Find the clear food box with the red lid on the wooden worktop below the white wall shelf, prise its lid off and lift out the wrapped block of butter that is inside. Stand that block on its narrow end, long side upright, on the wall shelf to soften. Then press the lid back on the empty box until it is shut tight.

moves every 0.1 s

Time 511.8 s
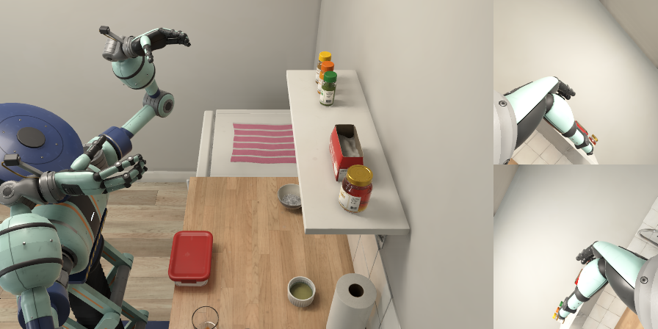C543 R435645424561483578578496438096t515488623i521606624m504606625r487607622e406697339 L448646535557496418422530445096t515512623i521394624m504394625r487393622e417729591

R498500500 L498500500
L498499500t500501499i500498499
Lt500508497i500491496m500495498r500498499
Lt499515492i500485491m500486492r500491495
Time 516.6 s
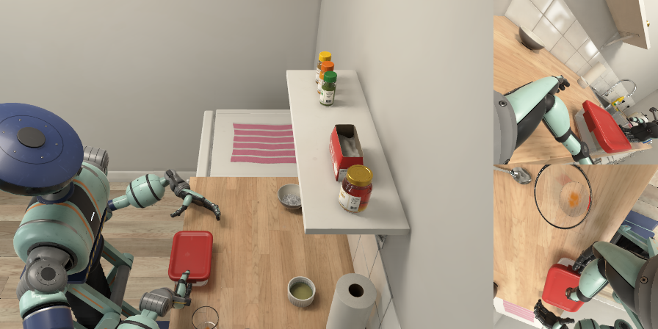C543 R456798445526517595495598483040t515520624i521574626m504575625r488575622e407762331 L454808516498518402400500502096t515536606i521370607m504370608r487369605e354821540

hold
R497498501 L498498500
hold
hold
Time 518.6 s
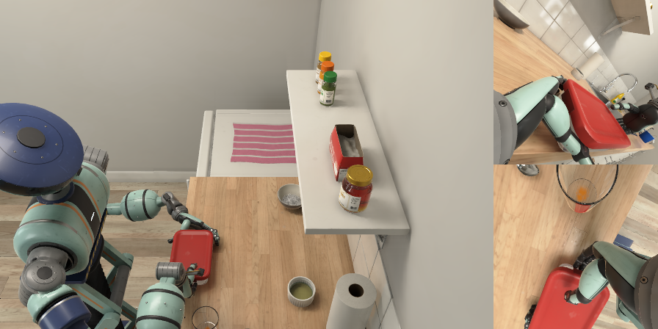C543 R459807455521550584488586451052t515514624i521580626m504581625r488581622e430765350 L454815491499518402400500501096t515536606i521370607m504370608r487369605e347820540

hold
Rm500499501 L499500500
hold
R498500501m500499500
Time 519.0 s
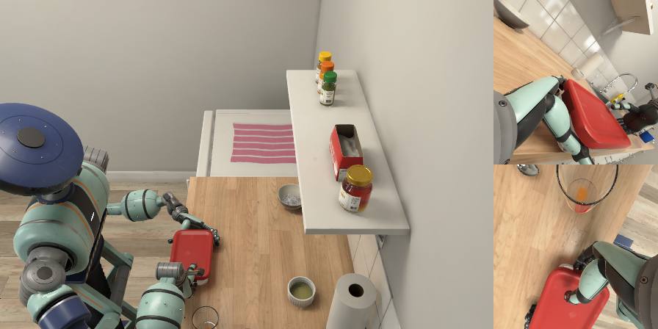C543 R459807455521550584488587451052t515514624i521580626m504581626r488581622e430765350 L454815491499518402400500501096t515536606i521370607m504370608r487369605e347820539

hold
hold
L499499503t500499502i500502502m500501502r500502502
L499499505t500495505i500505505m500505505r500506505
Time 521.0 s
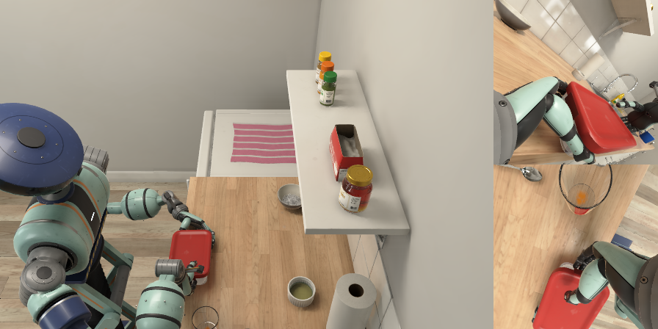C543 R459803455521550584488586451052t515514624i521580626m504582626r487581621e431763350 L454815493499518402400500501096t514523617i520387621m504390623r487392621e347820540

R498500502m500495499r500498501 Lt501502499i500499500m500498499r500499500
Lt499501499i500499500m500498499r500499500
Rm500496499 Lt498501499i500499500m500498499
R498498499 Lm500499499
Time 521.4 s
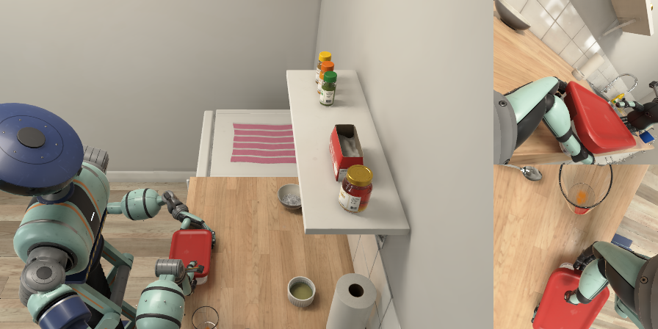C543 R459803455521550584488586451051t515514624i521580626m504579625r487580622e431763350 L454815493499518402400500501096t514525616i520385620m504388622r487391621e348820540

R498497497 Lt501501499r500499500
R498495497m500499500r500500499 Li501501500
R499493498r500501500 Lt502500500
R499491499m500501501
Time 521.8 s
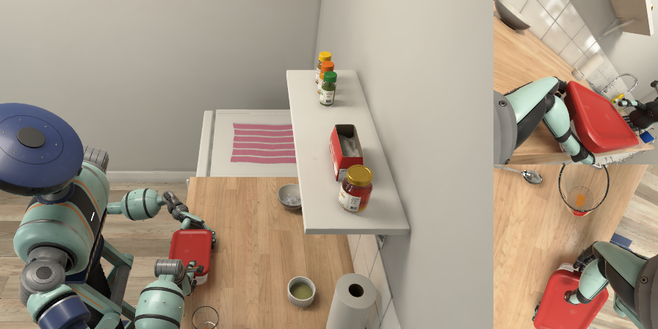C543 R459801454521550584488587451050t515513624i521580626m504578625r487580622e431762349 L454815493499518402400500501096t515525615i520385620m504388621r487390621e348820540

R498490500r500501500 Lt501498501i500501499
R498489501m500501500 Lt500498501
R498489502 Lt503499501i500499500
R498492501
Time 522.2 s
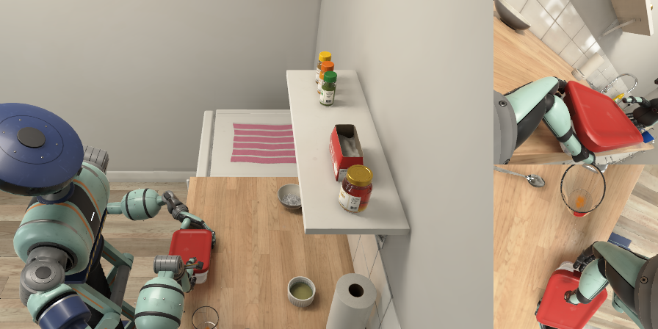C543 R459797454521550584488587451053t515514624i521580626m504582626r487582622e432760349 L454815493499518402400500501096t516524616i520385619m504388621r487390621e348820540

Rr500499500 Lt501500501i500500501
Rm500497499 Lt498499501
hold
Lt496499500
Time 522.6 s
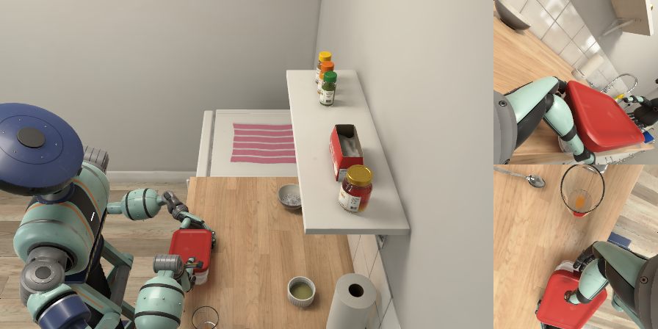C543 R459796454521550584488587451051t515514624i521580626m504580625r487581622e432760349 L454815493499518402400500501096t515524617i520385619m504388621r487390621e348820540

Rm500501500 Lt497499500
R499500500501500500500t500502501i500498500m500499501r500498500
R498500499507500498500t500505501i500495500m500496501r500495500 Lt498499499
R496500497512500496500t500505500i500495500m500495500 Li500502500
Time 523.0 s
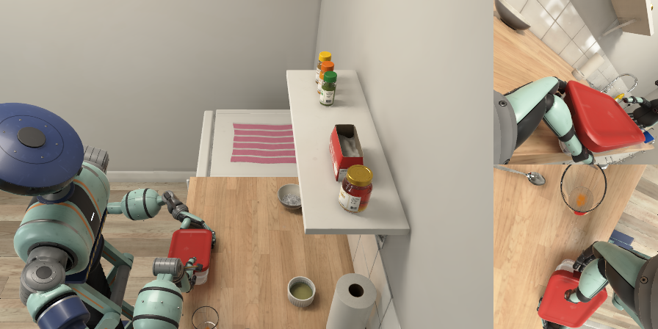C543 R459796454522544587489590457046t515516625i521577626m504577626r487578622e430761348 L455815493499518402400500501096t513523617i520385620m504388621r487390621e348820540

R494499497515500496500i500497499m500498499r500495500 Lt500500499
R495498499516500496500t501516497i500491499m500495499 Lt501500500
R496496503515500496500t502525494i500486497m500493498 Lt502500501
R495496507513500496500t502523494m500492498 Lt503500501
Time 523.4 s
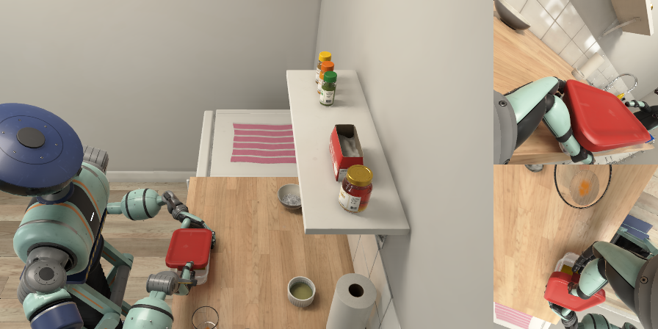C543 R458794454524523594494597478021t516533622i521568624m504571624r487575622e419765340 L454815493499518402400500501096t513523617i520386619m504388621r487390621e348820540

R496496512509500497500t499489502i500506501m500502501
R496497518t498480504i500509502e512506512 Li500500501
R495498522t496477504i500510502m500505502 Lt503501500
R495499523t493485501i500503500m500502500
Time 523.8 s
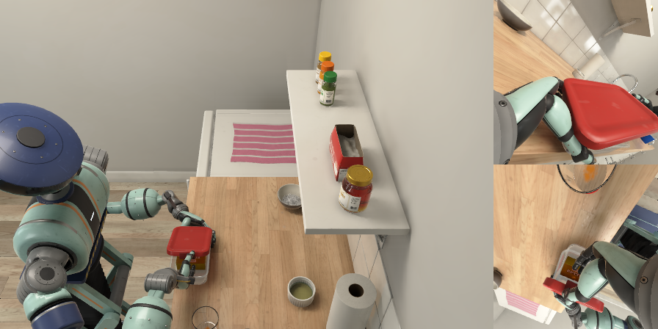C543 R457792460525516595497599484051t521510625i521576626m504574626r487575622e420767341 L455815494499517401400500501096t513523617i519383618m504388621r488390621e347820540

R495501518t492495500 Lr500500499
R496503511t490507500i500498500 Li502504502
Rt489516500i500499500 Lt505500500
Rt489521500 Li502505503
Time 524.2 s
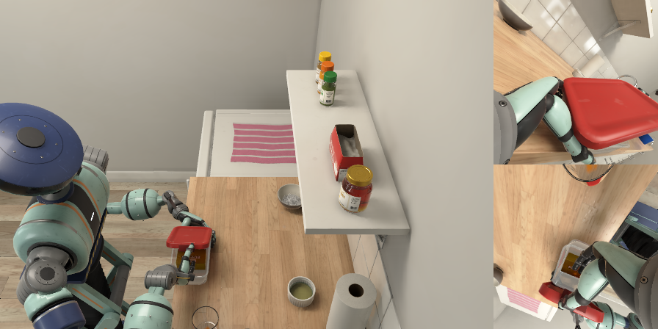C543 R457792462525515596497599486061t520498624i521575626m504575625r487575622e422769343 L454815494499516401400500501096t513524617i519384619m504388621r488390620e347820540

Rt488526499 Lt505500500i502504502r499500500
Rt489529499 Lt505500500
Rt490532498 Li502505502
Rt491534497 Li502504502
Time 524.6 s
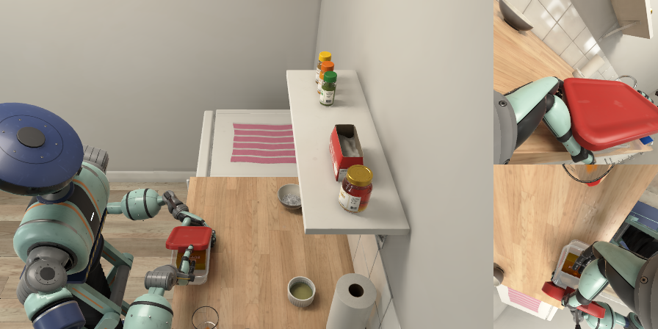C543 R457792462525514596497599486053t516506625i521574625m504575625r487575622e421769343 L455815494500516401400500500096t514523616i520385619m504388621r488390620e347820540

Rt492534496 Lr498500500
Rt492533495 Lt506501500
Rt492530494
Rt491525494 Lt507501500i503505502
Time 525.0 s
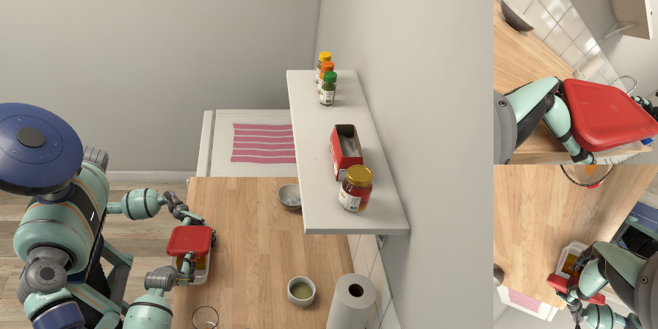C543 R458792461526514596497599486030t518529622i521574625m504575625r487575622e421768342 L455816495500515401400501500096t513524616i519385619m504388621r488391620e347820540

Rt489517496 Lr497499501
Rt488508498 Li504505503
Rt487500501
Rt486492503 Lt508500501
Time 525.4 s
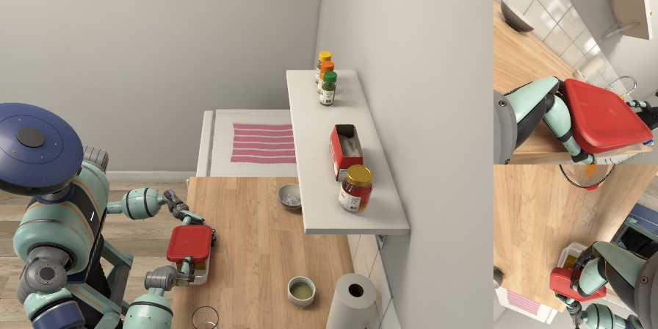C543 R457792461526516595497599484018t515541619i521575625m504575625r487575622e421768343 L455815495500515401400501500096t515524616i520384619m504388621r487390621e347820540

Rt486487504 Lr498499499
Rt490483504
Rt490480505 Lt502500500r500500499
Rt491480504 Lt504500499i500501500
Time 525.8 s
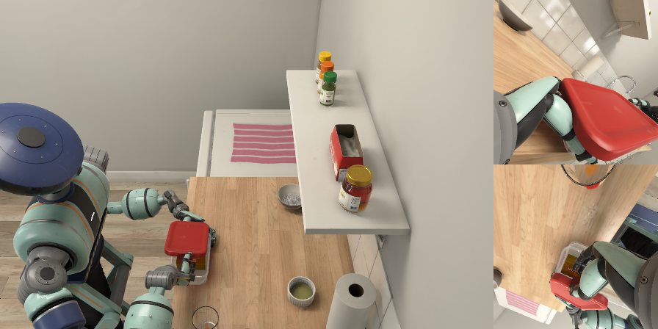C543 R458792461525516595496599484036t512524624i521574625m504575625r487575622e422768343 L455815495499515401400501501096t518524617i523388621m504388621r487390620e347820540

Rt492485502
Rt493493500 Lt500500499i499501500
Rt495502500 Lt498500500i499500500
Rt496509500 Lt500501500i499500499
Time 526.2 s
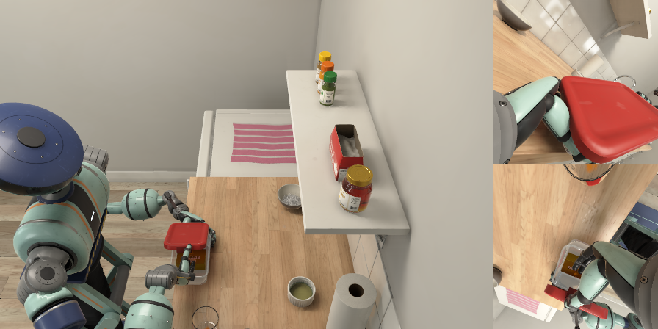C543 R457792462525515596496599485056t511503625i521574625m504575625r487575622e422769344 L455815494499516401400501501096t516523616i522387621m504388621r487390620e347820540

Rt497515500 Lt502501500i499500499
Rt497519499 Lt501501500i499499499r501500500
Rt497521499
Rt497522498
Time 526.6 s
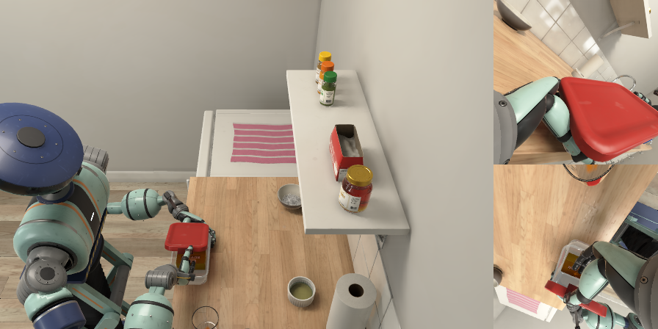C543 R457792462525515596496599485049t515511625i521574625m504575625r487575622e422769344 L454815494499516401400501501096t514524616i521386619m504388621r488390620e347820540

Rt496521498 Lt502500500i500499500
Rt495519497
Rt493515498 Lt504499501
hold
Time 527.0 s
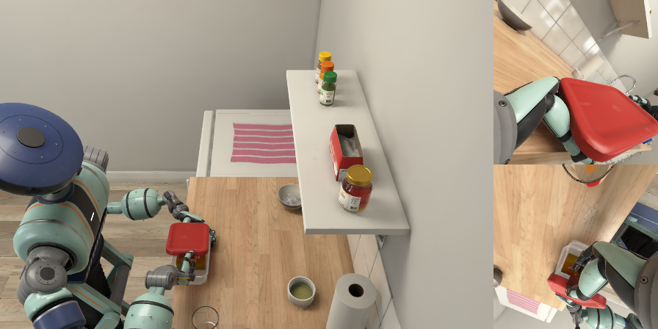C543 R457792462525515596496599485034t518526623i521574625m504575625r487575622e422769343 L454815494499516401400501501096t513523617i520385619m504388621r488390620e347820540

Rt491507499
Rt490504499 Li500501501
Rt489501500 Lt502500500
Rt489499500 Lt501501500
